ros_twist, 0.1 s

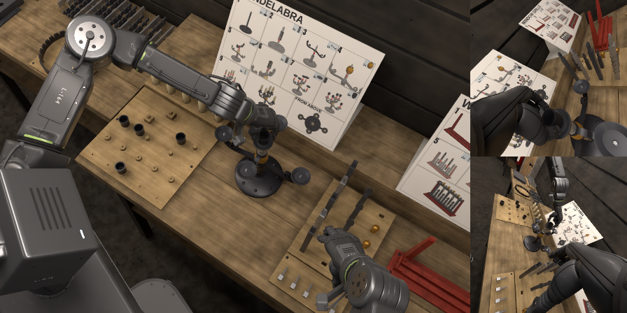R 472 -225 324, 0 0 -100, 44 90 0, 81, tips 13 -10 103, 18 89 104, 3 89 105, -11 90 102, -24 88 86. L 583 114 224, -2 1 -100, -94 33 2, 13, tips 13 -22 104, 14 -59 105, 6 -37 53, -8 -34 48, -18 -34 44. Base. Camera 188 -290 1190, 28 37 -89, 80 -59 1

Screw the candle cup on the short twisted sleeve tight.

right_twist: {linear: {x: 0.000, y: 0.000, z: 0.000}, angular: {x: 0.00, y: 0.00, z: 0.00}}
right_gripper: {position: 0.081}
right_thumb: {thumb_x: 0.000, thumb_y: 0.000, thumb_z: 0.000}
right_index: {index_x: 0.000, index_y: 0.000, index_z: 0.000}
right_middle: {middle_x: 0.000, middle_y: 0.000, middle_z: 0.000}
right_ring: {ring_x: 0.000, ring_y: 0.000, ring_z: 0.000}
right_little: {little_x: 0.000, little_y: 0.000, little_z: 0.000}
left_twist: {linear: {x: 0.004, y: 0.002, z: -0.001}, angular: {x: -0.04, y: 0.01, z: -1.74}}
left_gripper: {position: 0.000}
left_thumb: {thumb_x: 0.000, thumb_y: 0.000, thumb_z: 0.000}
left_index: {index_x: -0.001, index_y: 0.024, index_z: -0.008}
left_middle: {middle_x: 0.000, middle_y: 0.000, middle_z: 0.000}
left_ring: {ring_x: 0.000, ring_y: 0.000, ring_z: 0.000}
left_little: {little_x: 0.000, little_y: 0.000, little_z: 0.000}
cmd_vel: {linear: {x: 0.000, y: 0.000}, angular: {z: 0.00}}
